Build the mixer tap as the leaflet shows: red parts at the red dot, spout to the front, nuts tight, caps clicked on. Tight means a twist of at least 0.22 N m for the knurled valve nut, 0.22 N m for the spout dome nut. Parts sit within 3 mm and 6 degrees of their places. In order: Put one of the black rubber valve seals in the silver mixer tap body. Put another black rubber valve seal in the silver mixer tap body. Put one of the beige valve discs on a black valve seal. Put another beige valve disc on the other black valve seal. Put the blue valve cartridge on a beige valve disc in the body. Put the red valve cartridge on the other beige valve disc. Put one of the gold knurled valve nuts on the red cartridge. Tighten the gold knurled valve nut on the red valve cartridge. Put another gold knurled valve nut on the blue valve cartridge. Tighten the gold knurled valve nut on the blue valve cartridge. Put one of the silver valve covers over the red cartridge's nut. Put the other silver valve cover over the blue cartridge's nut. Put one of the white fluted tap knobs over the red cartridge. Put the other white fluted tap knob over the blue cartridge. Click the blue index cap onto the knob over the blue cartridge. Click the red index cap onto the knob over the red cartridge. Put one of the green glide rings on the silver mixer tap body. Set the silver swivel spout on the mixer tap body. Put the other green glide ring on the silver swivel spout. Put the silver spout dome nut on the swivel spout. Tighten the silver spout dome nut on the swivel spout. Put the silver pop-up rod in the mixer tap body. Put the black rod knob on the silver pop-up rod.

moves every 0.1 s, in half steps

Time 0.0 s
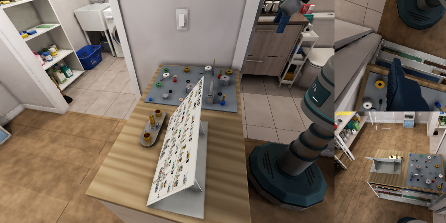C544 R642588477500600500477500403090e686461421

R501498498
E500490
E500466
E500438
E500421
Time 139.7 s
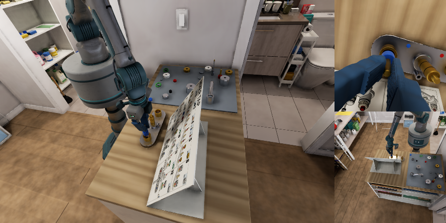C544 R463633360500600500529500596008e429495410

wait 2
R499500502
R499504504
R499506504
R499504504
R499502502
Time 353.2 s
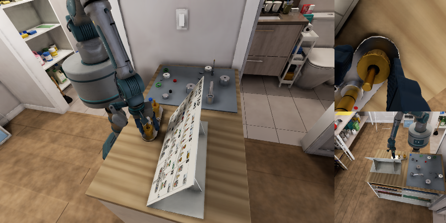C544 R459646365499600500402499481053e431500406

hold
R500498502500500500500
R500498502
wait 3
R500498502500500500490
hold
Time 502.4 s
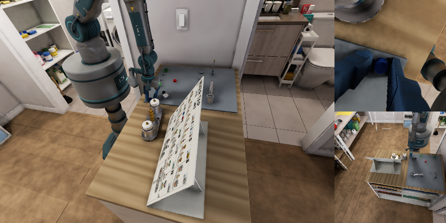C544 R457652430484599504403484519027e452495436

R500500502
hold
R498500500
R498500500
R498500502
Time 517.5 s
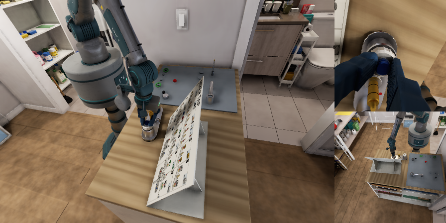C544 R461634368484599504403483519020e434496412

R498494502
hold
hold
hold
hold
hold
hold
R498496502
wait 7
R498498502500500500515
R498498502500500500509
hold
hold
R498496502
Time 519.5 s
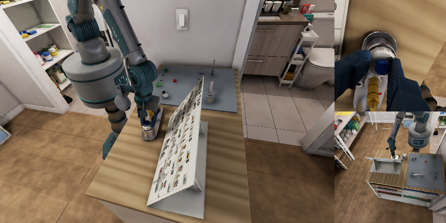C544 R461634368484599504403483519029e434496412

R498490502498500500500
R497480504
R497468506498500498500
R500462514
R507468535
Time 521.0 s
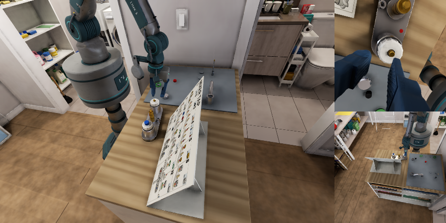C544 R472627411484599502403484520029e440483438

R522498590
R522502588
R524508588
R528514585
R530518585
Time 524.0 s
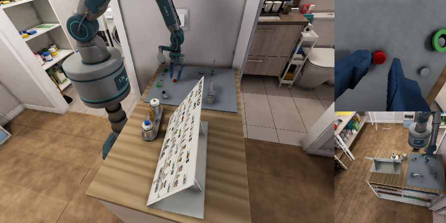C544 R494645475484599503403484520029e463496473

R500506498
R500506498
R500506498
R499508496
R499508496
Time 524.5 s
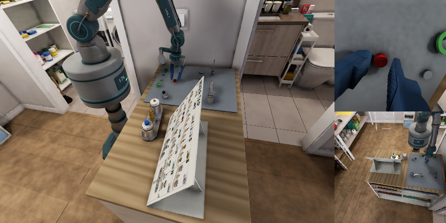C544 R495648474484599503403484520029e464498473

R500508498
R498508500
R498508500500500502500
R498508498
R498506498
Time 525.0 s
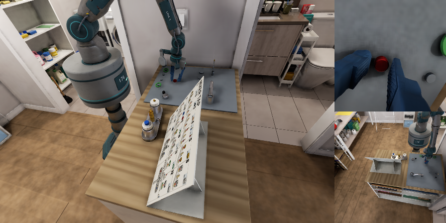C544 R495650474483599503403483520029e466500473

R496504499
R496502501
R498502500
hold
hold
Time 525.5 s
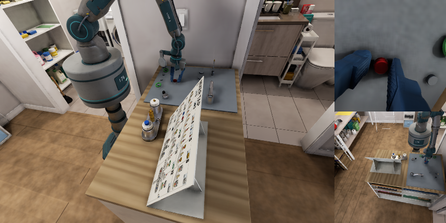C544 R495652474483599503403483520029e467501473

R498500498
hold
R498500498
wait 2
R498500500
hold
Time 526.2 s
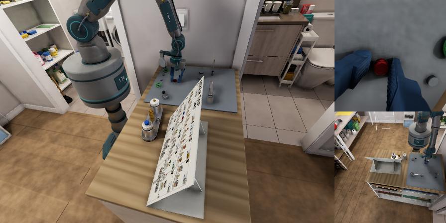C544 R495652474483599503403483520029e467501473

R498500500
R498498500
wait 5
R498498498500500500487
R500498498
hold
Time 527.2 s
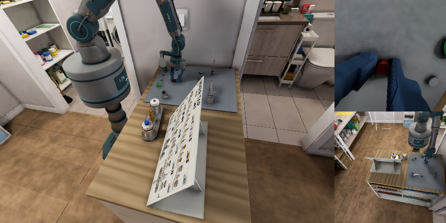C544 R495652474483599503403483520021e467501473

hold
hold
R498498500500500500495
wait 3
R498496498502500498500
R498494498
R498488500
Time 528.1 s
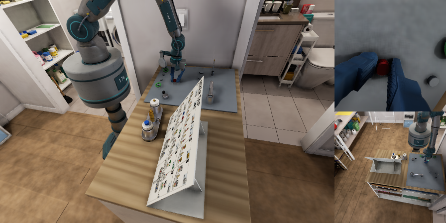C544 R495652474484599503403484519020e467501472

R498484500
R497480496
R495476493
R490476485
R485478476
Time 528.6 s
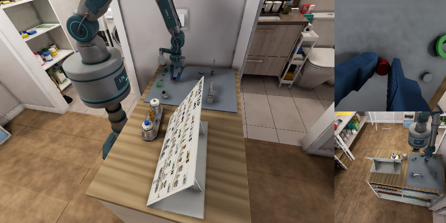C544 R494647472484599503403484520020e464497472

R484482468
R481484466
R479486464
R479484464
R481484464
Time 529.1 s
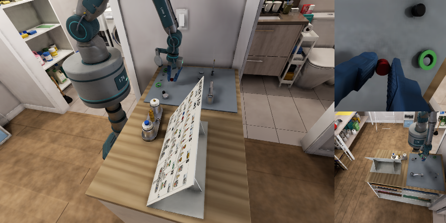C544 R490643464484599504403484519020e460493466

R481486464
R481486464
R481486464
R479486464
R479486463
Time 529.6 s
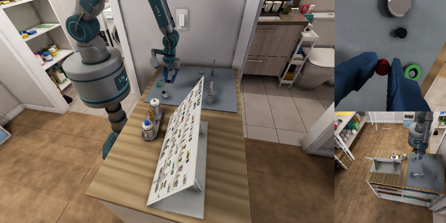C544 R485640454484599504403484519020e457490460

R481484462
R481484464
R479484466
R481484466
R481486464
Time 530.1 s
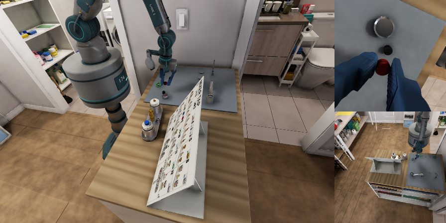C544 R481637445484599504403484519020e452487454

R481486464
R481486464
R479486464
R479486466
R481486466
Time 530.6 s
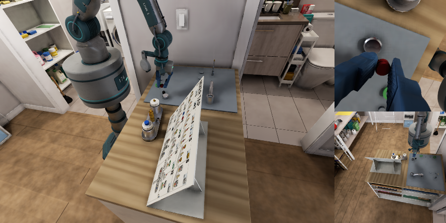C544 R476633435484599504403484520020e447484448

R481486464
R481488464
R483490464
R485490464
R487492461
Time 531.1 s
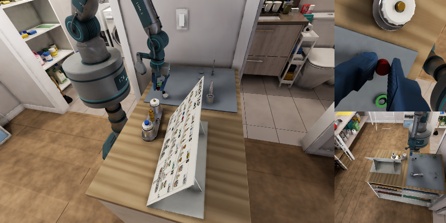C544 R472631425484599504403484520020e443483443

R489496461
R489498463
R491498467
R492498473
R493498477
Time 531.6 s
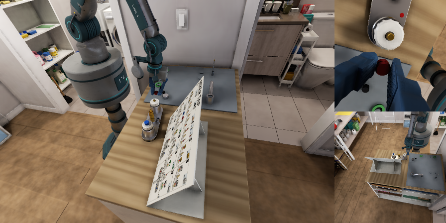C544 R470631416484599504403484520020e441484438

R495498480
R496498484
R497498490
R497496496
hold
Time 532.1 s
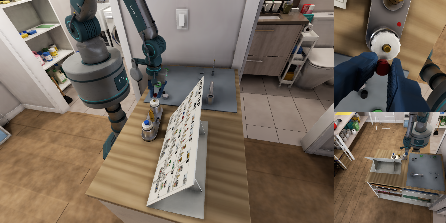C544 R469631412484599504403484519020e440484436

hold
R498498502
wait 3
R499498504
R499498506
hold
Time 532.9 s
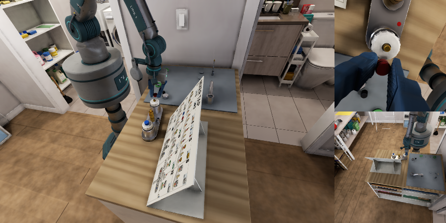C544 R469631412484599504403484519020e440484436

hold
R498496502
hold
R498498500
R497498496
R495498493
R495498493
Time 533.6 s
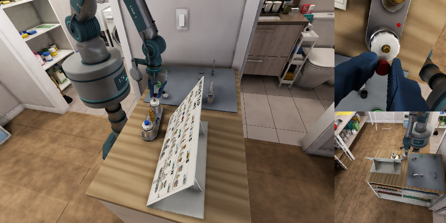C544 R469631411484599504403484520020e440484435

R495498493
R497498490
R497498490
R495500491
R495500491
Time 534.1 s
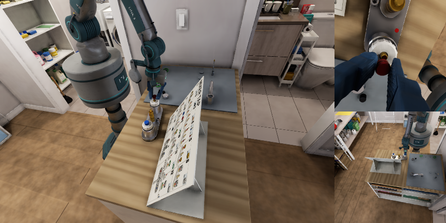C544 R468631408484599504403483519020e440485434

R497500492
R497498494
R497496494
R497496496
R498498500
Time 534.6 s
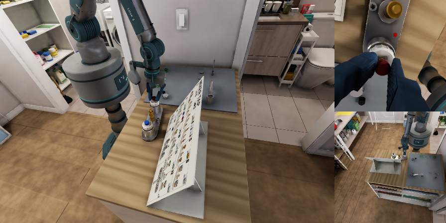C544 R467631406484599504403484519020e439485433

R498500502
R498500502
R498500502
R498500502
R498500502
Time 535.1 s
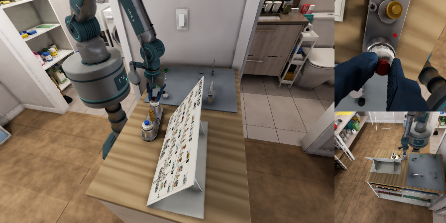C544 R467632406484599504403484519020e439485432

R498500502
R498500502
R498500502
R498500502
R498500502
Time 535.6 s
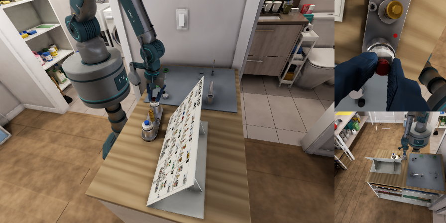C544 R467632406484599504403484519020e440486432

R498500502
R498500502
hold
R498500502
hold
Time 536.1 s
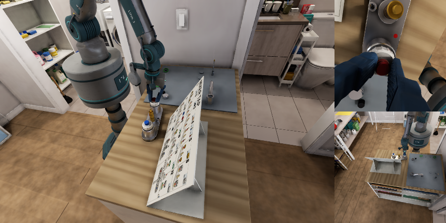C544 R467633406484599504403484519020e440486432

R498500502
R498500502
R498500502
R498500502
hold
R498502502
hold
R498498502
hold
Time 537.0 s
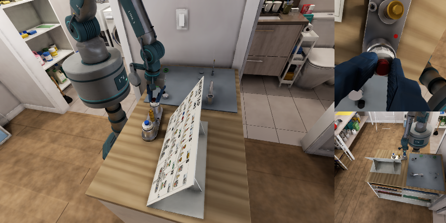C544 R467633406484599504403484519020e440487432

hold
hold
hold
hold
R498498502500500500490
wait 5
R498500502
hold
R498502502
hold
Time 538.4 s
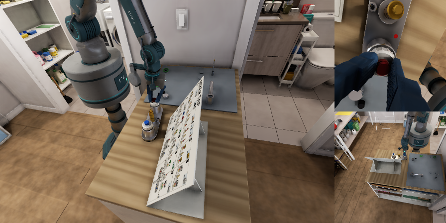C544 R467634406484599504403484519020e440487431

hold
R498502502
R498504502
hold
R498504502
R499504504500500498500
hold
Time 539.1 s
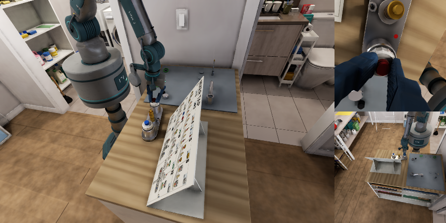C544 R467634406484599504403484519020e441487431

R498506502
hold
hold
R498508502
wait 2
R499510504
hold
R499512504
R498498502
hold
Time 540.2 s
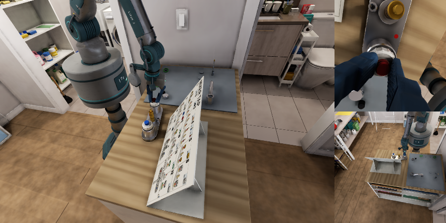C544 R467634406485599504403484520020e440487431

hold
hold
hold
hold
hold
hold
hold
R498496502
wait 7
R498496502500500500527
hold
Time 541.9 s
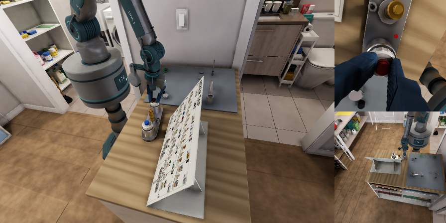C544 R467634406484599504403484519020e440487431

hold
hold
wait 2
R499492504
R495482505498502500500
R492474515
